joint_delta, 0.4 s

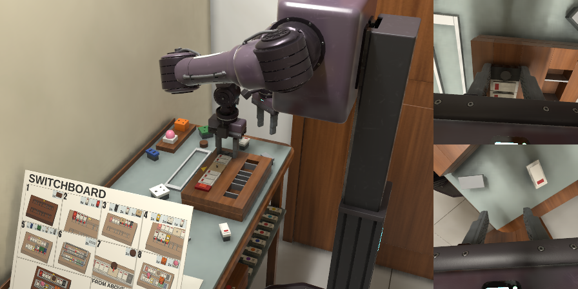R joints 77 75 -120 130 -57 -29 79, 255 -272 116, 0 0 -100, 86 -52 0, 53. L joints 71 -12 -110 74 -70 -14 88, 336 -125 82, 0 0 -100, -100 -1 0, 44. Torso joints 847. Base. Camera -171 1081 935, 35 -77 -53, -91 -40 -1

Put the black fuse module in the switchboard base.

R501500501499498503499500 L489496490484510498490490
